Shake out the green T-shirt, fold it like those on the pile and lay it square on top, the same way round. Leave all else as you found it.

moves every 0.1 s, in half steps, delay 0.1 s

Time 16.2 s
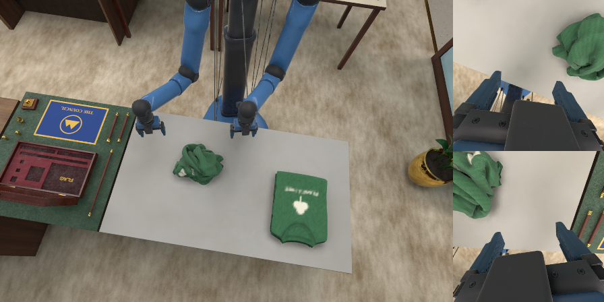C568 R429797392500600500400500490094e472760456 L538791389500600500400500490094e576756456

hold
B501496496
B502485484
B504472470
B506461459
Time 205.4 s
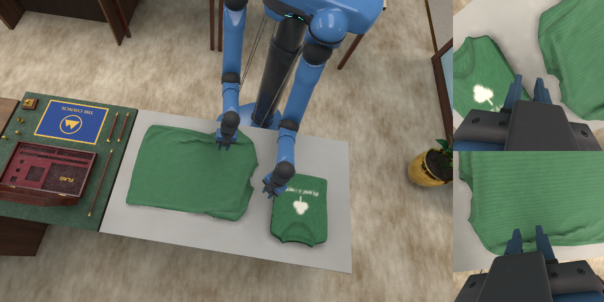C568 R514801374489598486401489496026e516774455 L568801320488598483432505574024e590781400

B539447572
B538447571
L502500499501500502500 B537449570
B536451567
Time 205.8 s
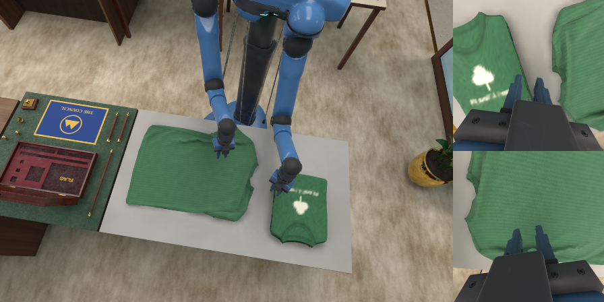C568 R512801365493598484403489477026e501774446 L576801323492598481419505559024e583781405

B534453563
B532456559
B529459555
B526462550
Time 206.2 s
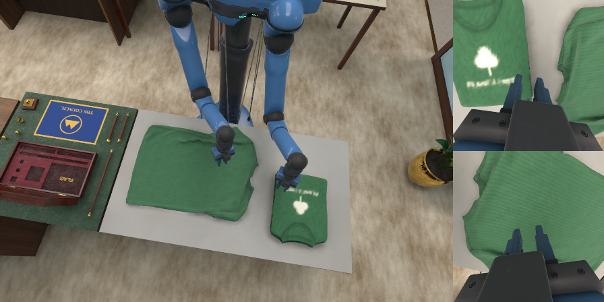C568 R513801355496598483411489456026e483774430 L585801328495598480408504540024e573780409

L501500502 B523467545
B520471539
B517476532
B513481525
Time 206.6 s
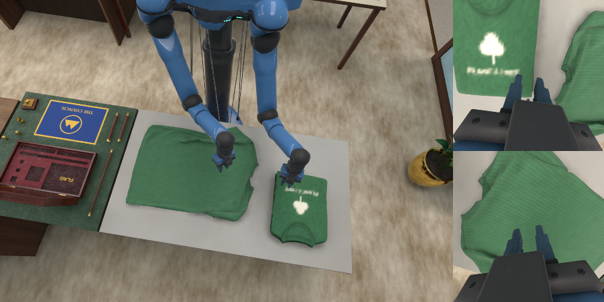C568 R515801349498598483417489445026e475774420 L589801332498598480404504527024e567781411

B509486518
B505491511
B502497505
hold
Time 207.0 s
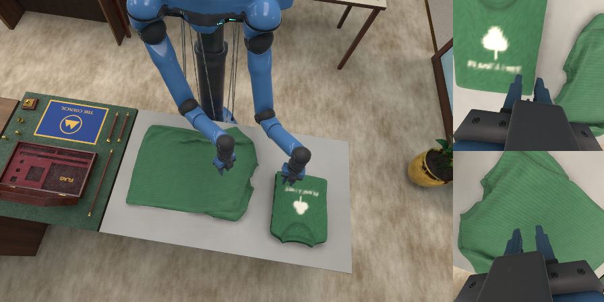C568 R515802347499598483420489441026e473774417 L590801333499598480403504523024e565781411

hold
hold
hold
hold
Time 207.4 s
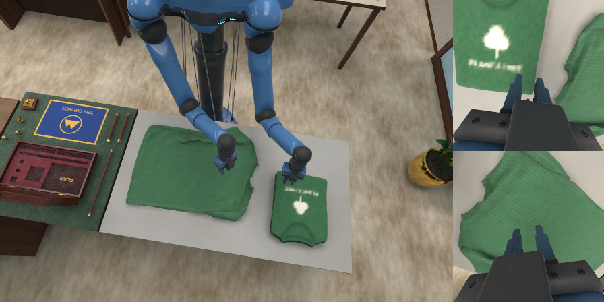C568 R516801347499598483420489441026e473774417 L591801333499598479403504522024e565781411

R498502501 L498502501
R501512502e500514500 L501512502e500514500
R501528502e500530500 L501528502e500530500
R500540500e500540500 L500540500e500540500
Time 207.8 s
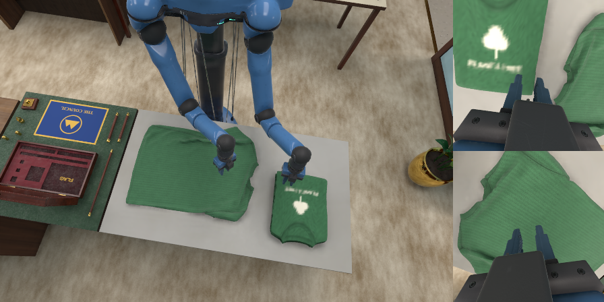C568 R516804347499598483420489441026e473778417 L591804334499598479403504522024e565784412

R499548498e498542501 L499550498e499542503
R499548498e498542501 L500548500e499542503
R500544500e498542501 L500544500e499542503
R501540502e500540500 L500538500e500540500
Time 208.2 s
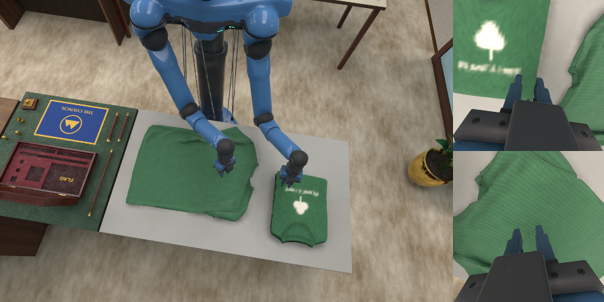C568 R516814347499598483420489441026e473787418 L591814333499598480403504522024e565793412

R501538502e500540500 L500536500e500540500
R500538500e500540500 L500538500e500540500
R500538500e500540500 L500540500e500540500
R500538500e500540500 L500538500e500540500
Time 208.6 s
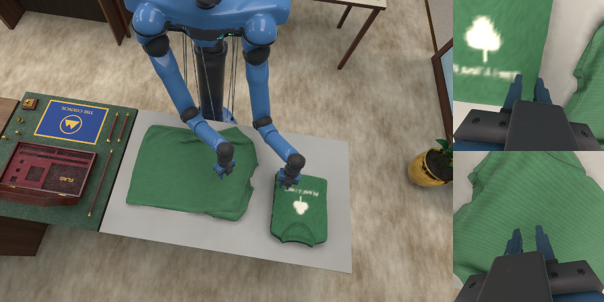C568 R516824347499598483420489441026e473796418 L591823333499598480403504522024e565802412

R500538500e502540499 L500536500e500540500
R500530500e501538497 L501532502e501538497
R500518500e502530496 L500520500e502530496
hold
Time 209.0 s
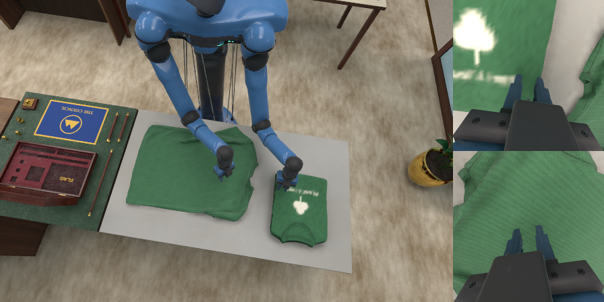C568 R516831347499598483420489441026e473804417 L591831333499598480403504522024e565810411

hold
hold
L499500503
hold
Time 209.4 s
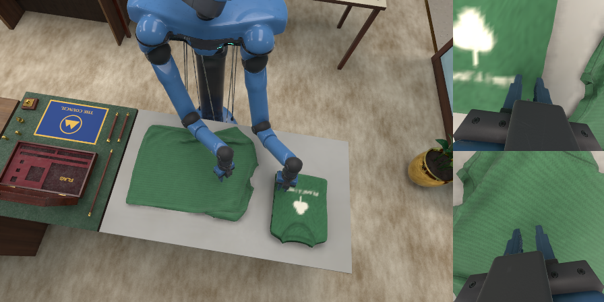C568 R516831347499598482420489441026e473804417 L591831333499598479403504522024e565810411

R495500499500500500514 L495500499500500500516
R485500497 L481500490
R471500493 L463500480
R454500487 L443500468
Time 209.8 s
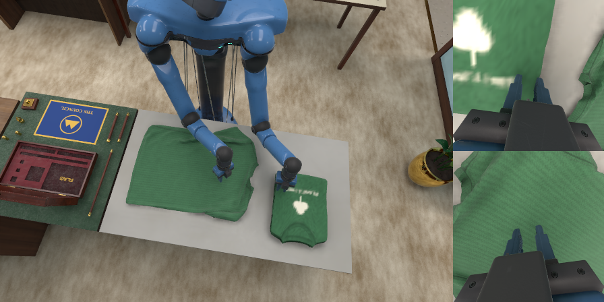C568 R513831347499598483420489441029e471805417 L588831332499598479403504523035e564810410

R440500484 L426500459
R432500481 L416500453
R429500481 L416500453
R427500481 L424500460
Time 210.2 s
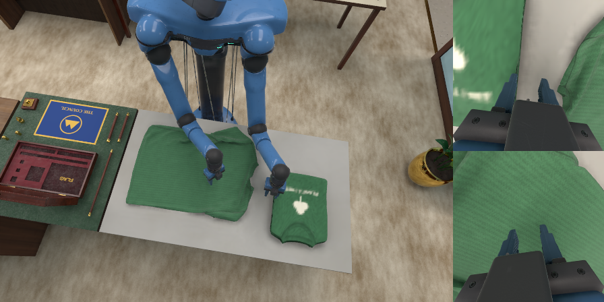C568 R500831343499598482420489441040e464807417 L571831322499598480403504522040e557808404

R428500483 L433500467500504500500
R428500483 L443500473500510500500
R428500483 L452500477502518499500
R429500485 L455502482503528498500
